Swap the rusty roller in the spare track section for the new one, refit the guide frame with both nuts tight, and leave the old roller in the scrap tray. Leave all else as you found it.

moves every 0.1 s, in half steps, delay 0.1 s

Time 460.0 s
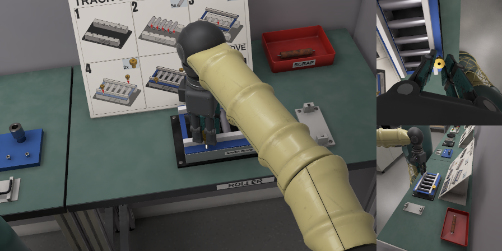C548 R497686414500600500472500404022e541633302

R497506500
R499506501
R499506501
R499508501
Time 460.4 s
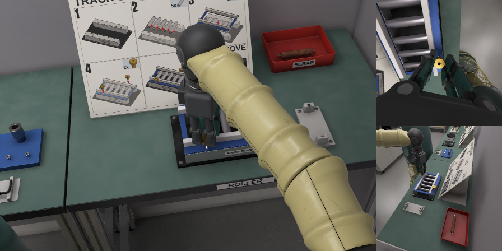C548 R497687414500600500472500404022e541633302

R500510503
R500506503
R500504503
R499500501500500500500
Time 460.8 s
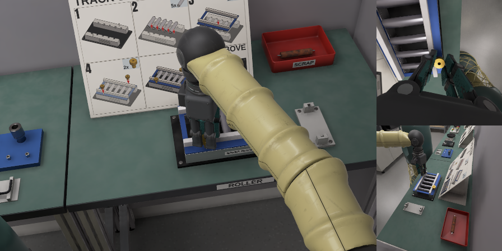C548 R497689413500600499472499404022e541634302

R500500503
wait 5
R500500503503500500500
hold
hold
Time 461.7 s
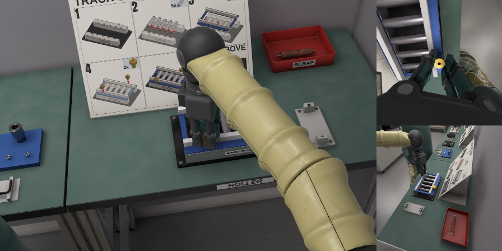C548 R497689413500600500472500404022e542634302

hold
R500502503
hold
R501504501
R501506501
R500500500500500500500
R501500501
R501500501501500499500
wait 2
